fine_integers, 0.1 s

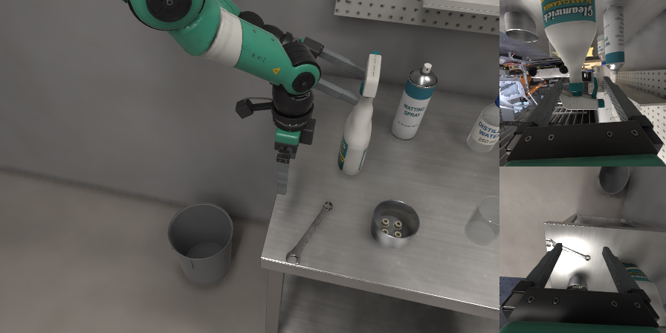R 336 3 132, 0 0 -100, 0 100 0, 80. L 434 192 211, 94 -2 -34, 2 100 0, 80. Base. Camera 407 -519 784, -17 61 -77, 97 26 -1
33601,268,13216,0,31401,-5,8000,43402,19225,21117,170,19150,-133,8000,0,0,0

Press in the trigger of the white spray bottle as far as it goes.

33595,261,13229,0,31414,1,8000,46623,19254,20721,157,19188,-116,8000,0,0,0
